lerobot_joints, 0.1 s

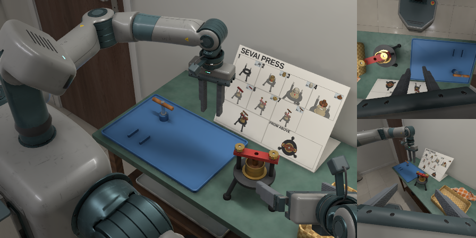R joints 8 59 44 134 -64 94 3, 390 -355 421, 44 69 -57, 76 -63 -17, 128. L joints 89 24 -85 93 -90 95 -94, 628 81 245, 0 0 -100, -29 96 0, 41. Torso joints 763. Base. Camera -185 -649 1133, 52 56 -65, 71 -70 -4
{"right_j1.pos": 7.9, "right_j2.pos": 58.7, "right_j3.pos": 44.1, "right_j4.pos": 134.4, "right_j5.pos": -63.7, "right_j6.pos": 94.5, "right_j7.pos": 2.7, "right_grip.pos": 100, "left_j1.pos": 89.4, "left_j2.pos": 24.2, "left_j3.pos": -84.9, "left_j4.pos": 93.4, "left_j5.pos": -90.5, "left_j6.pos": 94.6, "left_j7.pos": -93.9, "left_grip.pos": 32, "t1.pos": 763.4, "forward.pos": 0.0, "left.pos": 0.0, "turn_left.pos": 0.0}

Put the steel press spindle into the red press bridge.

{"right_j1.pos": 7.9, "right_j2.pos": 58.8, "right_j3.pos": 44.1, "right_j4.pos": 134.4, "right_j5.pos": -63.7, "right_j6.pos": 94.5, "right_j7.pos": 2.6, "right_grip.pos": 100, "left_j1.pos": 89.2, "left_j2.pos": 29.9, "left_j3.pos": -84.6, "left_j4.pos": 94.0, "left_j5.pos": -90.5, "left_j6.pos": 94.9, "left_j7.pos": -87.0, "left_grip.pos": 32, "t1.pos": 763.5, "forward.pos": -0.1, "left.pos": 0.0, "turn_left.pos": 0.0}
